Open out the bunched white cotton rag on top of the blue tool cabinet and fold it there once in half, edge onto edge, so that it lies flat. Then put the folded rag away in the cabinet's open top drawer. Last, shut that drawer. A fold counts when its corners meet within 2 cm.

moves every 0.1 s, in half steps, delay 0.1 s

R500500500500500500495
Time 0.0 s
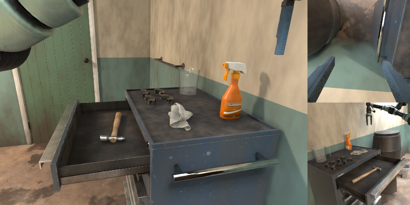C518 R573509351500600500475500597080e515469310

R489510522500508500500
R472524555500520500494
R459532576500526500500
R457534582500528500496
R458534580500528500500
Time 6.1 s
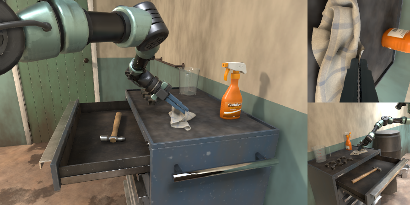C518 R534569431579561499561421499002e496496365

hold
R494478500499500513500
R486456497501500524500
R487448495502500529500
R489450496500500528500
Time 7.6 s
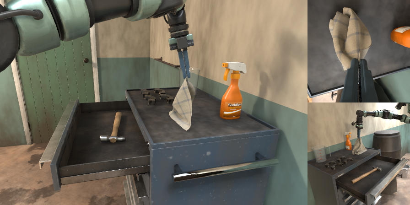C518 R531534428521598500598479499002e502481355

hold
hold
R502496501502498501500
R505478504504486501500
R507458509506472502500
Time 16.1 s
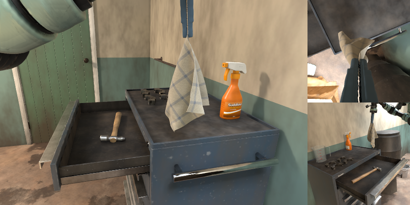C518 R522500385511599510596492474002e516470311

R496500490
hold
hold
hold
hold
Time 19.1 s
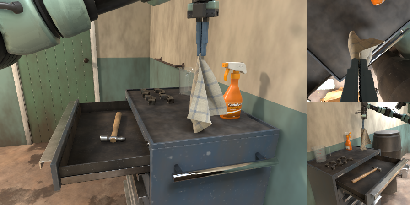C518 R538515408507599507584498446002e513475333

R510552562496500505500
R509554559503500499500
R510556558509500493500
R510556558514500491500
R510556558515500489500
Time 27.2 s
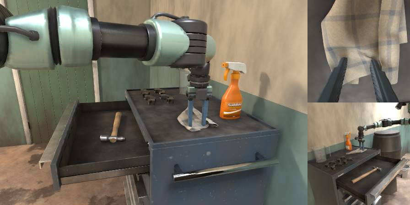C518 R541576413503600500600497508045e514505343

R518502503
R516502502500500500519
hold
R504504501
hold
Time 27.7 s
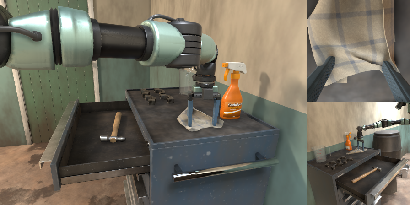C518 R545576414502600500600498508080e512505346

hold
hold
hold
hold
R500484500
R500464500
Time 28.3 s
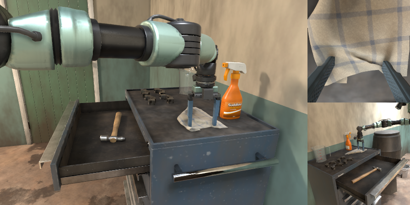C518 R545576414502600500600498508080e512505346

R502454501
R502456501
R500474500
hold
hold
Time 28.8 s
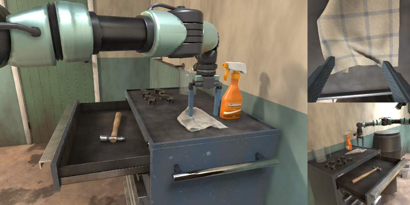C518 R545567414502600500600498508080e513500345

R504500501497486497495
R508500501495470496489
R511500500493464495500
R513500501493466495495
R513500501493466495500
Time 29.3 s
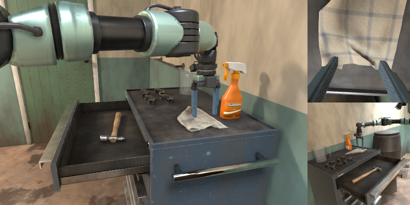C518 R547566414506600497596495529064e511500347

R511500500493466495495
R511500500494466493500
R510500502496466494495
R510500502495466496500
R511500500493466495494
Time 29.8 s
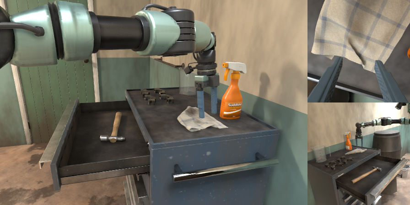C518 R551566414513599494578494562054e509500350

R511500500493466495500
R510500502493464495495
R510498502493466495500
R511498500493466495495
R513500501493466495500
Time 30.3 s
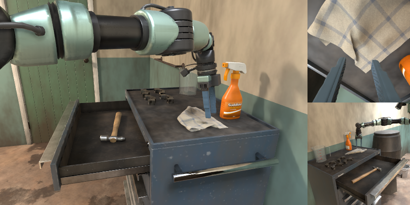C518 R554566414519598493553496585038e509499351

R513500501496466494494
R510500502496466494500
R511500500493466495495
R511500500493466495500
R511500500495468496500
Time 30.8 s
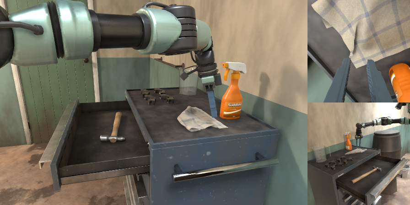C518 R556566414526597495525498597027e510499349

R506500500496482499500
R502500501498494499500
hold
hold
R509512499500500494500
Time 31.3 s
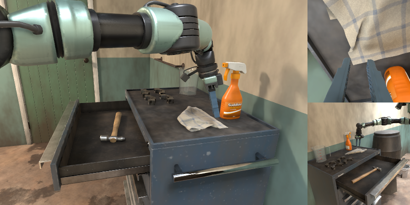C518 R558566414528596496513500599027e511498348

R519522501500500485500
R523526501498500482500
R523524501498500482500
R513516501498500488500
hold
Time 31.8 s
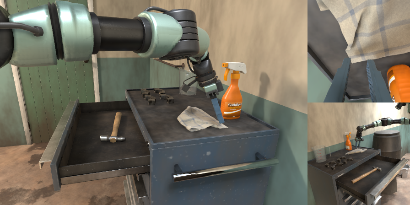C518 R563572414541591495513500599027e511501348

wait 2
R501502498
R501506498
R500510500
R502512501
R500512500
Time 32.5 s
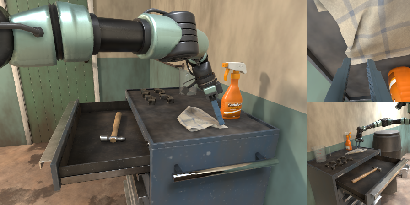C518 R563573414541591494513500599027e511502348

R500510500
R500510500
R500512500
R500514500
R500500500
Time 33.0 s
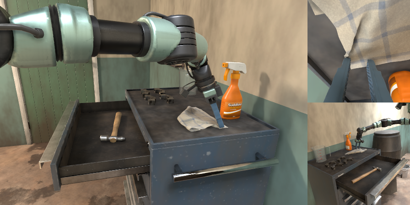C518 R563576414541591495513500599027e510503349

hold
R502502501
hold
hold
hold
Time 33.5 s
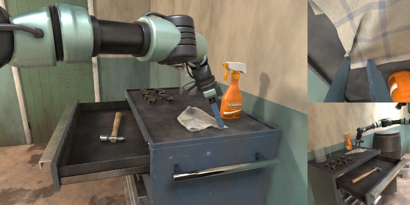C518 R563576414541591495513500599027e510503349

R500502500
R500502500500500500490
R500504500500500500490
R500504500500500500490
R500502500500500500491
R500502500500500500492
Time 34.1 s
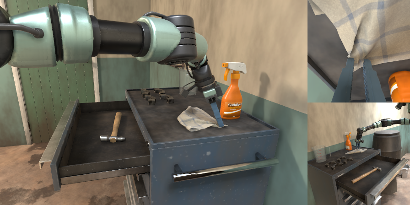C518 R563576414541591494513500599015e510503349

hold
R500504500500500500495
hold
hold
hold
R492474503500502504500
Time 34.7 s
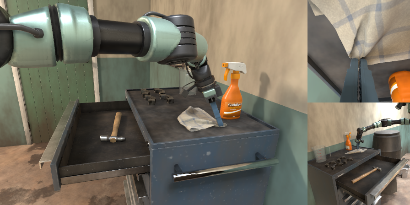C518 R563576414541591494513500599002e510503349

R483446506500504504500
R479432505500504504500
R476434506500504504500
R474436507501506509500
R468440509502506512500
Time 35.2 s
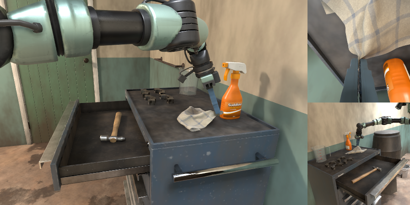C518 R558562415538592494516500599002e510496348

R466442510502506512500
R465444512502506512500
R461446512501508513500
R457450515501508513500
R454456518502508512500
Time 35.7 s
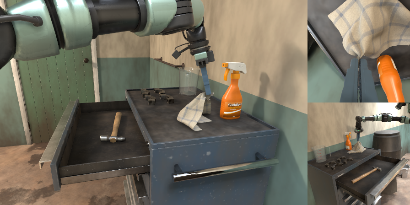C518 R549546418526596494523500597002e507488351

R450460519503508508500
R446466522503508508500
R448472522501508509500
R466484515
R490494504501502503500
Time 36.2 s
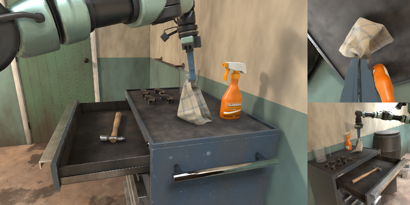C518 R535535424517598494530500595002e501484357

hold
hold
hold
hold
hold
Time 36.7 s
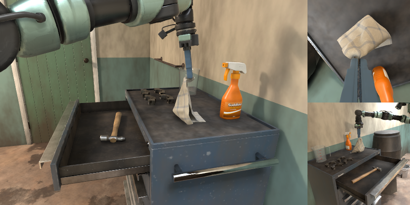C518 R533535425516599495531500595002e501483357

hold
hold
hold
hold
hold
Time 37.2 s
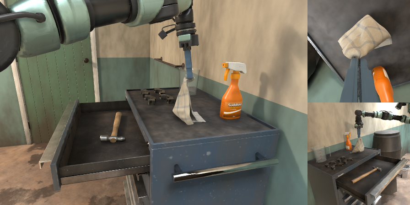C518 R534535425516599495531500595002e501483357

hold
hold
hold
hold
R477510521507506505500
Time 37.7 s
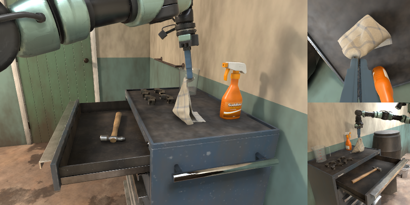C518 R534535425516599495531500595002e501483357

R453518544513512510500
R445522551515514512500
R447522548515512512500
R447526546513512511500
R450530545512510509500
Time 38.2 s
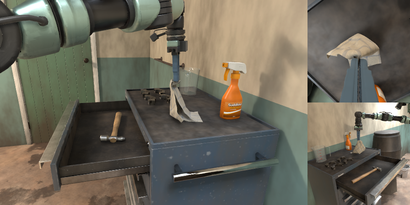C518 R520541438506600506542492590002e498487361

R451536543509508504500
R451538543506508500500
R452540541506508500500
R452542539506506500500
R456544534507506498500
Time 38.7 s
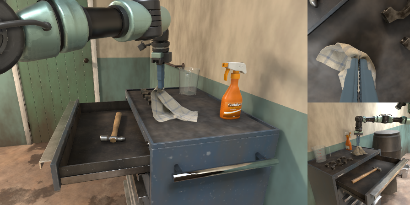C518 R507551448504599512548488587002e494492366

R459544533507506498500
R462544530506502500500
R466544527504500500500
R469544524504500500500
R470544522506500500500
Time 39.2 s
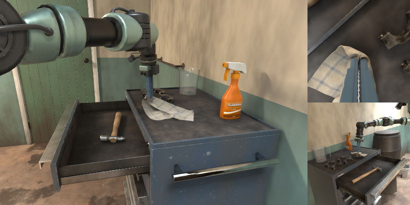C518 R496563457505599516551483585002e488499371

R470546522
R473542519504500500500
R482526512
hold
hold
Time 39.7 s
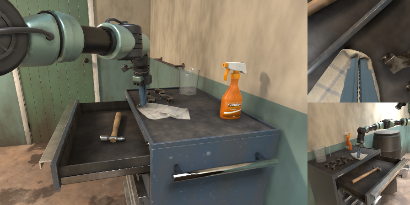C518 R490573462505598520551480584002e483504374

hold
R500500500500500500522
hold
hold
hold
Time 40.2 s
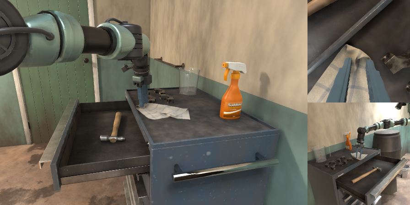C518 R490573461505598520551480584024e483504374

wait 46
R500496500
R503470497
R506446491500500500493
R515448478495500502494
R526464461490500504492
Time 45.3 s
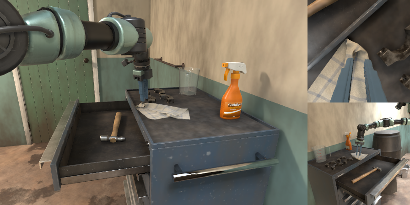C518 R491565460505598520551480584018e485501372

R535480445485500505500
R541492434481500505490
R546500428479500505500
R543504429481500505500
R528504455488500504500
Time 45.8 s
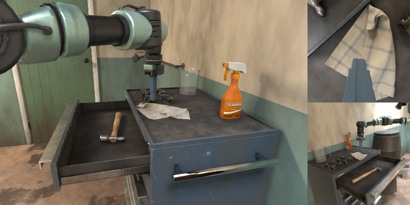C518 R502561443501600504551496586000e494497366

hold
R498502499498500499500
hold
R499500502500498500500
R495502507501486498500
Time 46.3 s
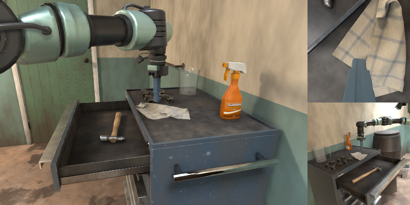C518 R504562439500600500551500586000e497498364

R489506513499472497500
R486508514499466497500
R487508512501466498500
R489506513501466496500
R489506513500464496500
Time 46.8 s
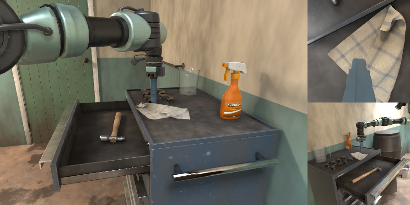C518 R501564442502600500526499597000e494498367

R486506514500466496500
R486506514501466498500
R487506512501466498500
R489508513500466496500
R486508514500466496500
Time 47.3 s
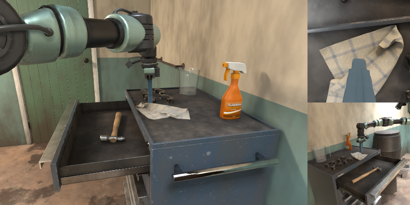C518 R497565446505600502492499600000e490499370

R486508514501466498500
R489506513501466498500
R487508512499466497500
R487512512501468498500
R489518511503474499500
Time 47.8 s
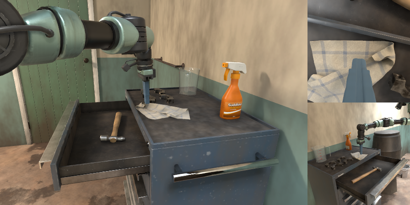C518 R494568450507600503460500592000e486501372

R496530505503486499500
R499540502504496501500
R499536502
R500524500
R500512500
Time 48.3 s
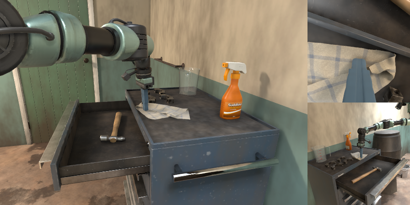C518 R492576451506600506451497587000e486505372

R501504496
R508504484500504500500
R515504467500508500500
R516504459500508500500
R516504459498510499500
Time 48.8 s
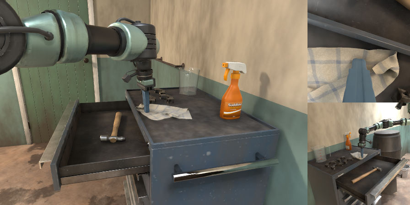C518 R494576446506600507454497589000e492505368

R518504460498510499500
R518504460500510500500
R519504458499510502500
R519504458497510501500
R516504459498510499500
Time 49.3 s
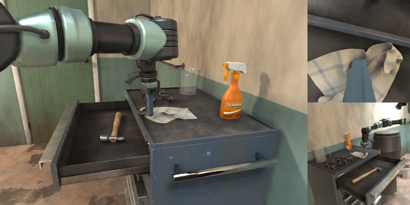C518 R499576434507600506463497593000e504503357

R516504459500510500500
R516504459499508502500
R517504462497508501500
R511504477498506499500
hold
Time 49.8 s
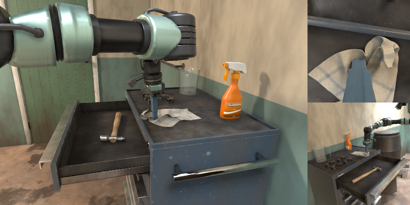C518 R503576426507600506470497595000e510502349

R499504504
R497504512498500499516
R496504516
R494504515500500500528
R494504515
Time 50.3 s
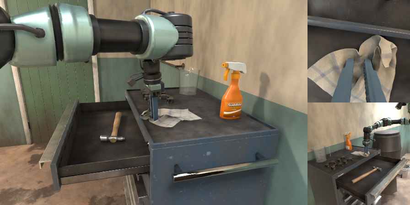C518 R502576428508600505470497595022e509502351

R496504516500502500518
R495504519
R495504517500500500518
R493504517
R494504515500500500519
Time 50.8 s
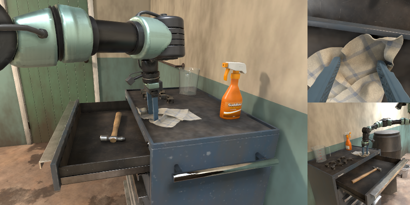C518 R501576433508600505470498595064e505502356

R496504511
hold
hold
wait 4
R499484502
R499464502
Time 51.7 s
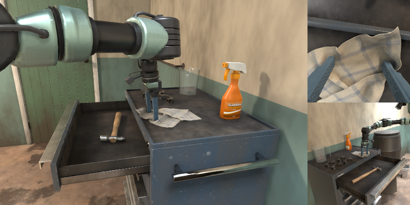C518 R500576434508600505470498595080e504502357

R500454500
R501458498
R500476500
R500492500
hold
